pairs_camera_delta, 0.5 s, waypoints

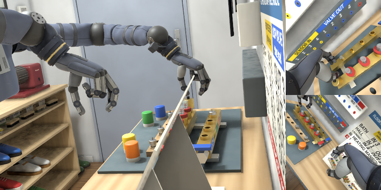R -110 28 820, 14 97 21, 99 -16 5, 46, tips 15 16 124, 24 77 125, 6 77 125, -10 40 66, -21 39 59. L 170 -12 1187, 16 97 20, -91 6 41, 32, tips 15 -23 124, 24 -70 125, 6 -70 125, -10 -41 62, -22 -39 57. Base. Camera 399, -14 -97 -21

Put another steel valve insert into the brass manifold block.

R: position x=+0 y=+0 z=+0 grip=-1 thumb thumb_x=+0 thumb_y=+0 thumb_z=+0 index index_x=+0 index_y=+0 index_z=+0 middle middle_x=+0 middle_y=-1 middle_z=+0 little little_x=+0 little_y=+0 little_z=+0 | L: position x=-72 y=+16 z=+86 rotation rx=-0.4 ry=-4.8 rz=-0.1 grip=+1 thumb thumb_x=+0 thumb_y=+0 thumb_z=+0 index index_x=+0 index_y=+0 index_z=+0 middle middle_x=+0 middle_y=+0 middle_z=+0 ring ring_x=+0 ring_y=+0 ring_z=+3 little little_x=+1 little_y=+0 little_z=+2 | base forward=+0 left=+0 turn_left=+0.0
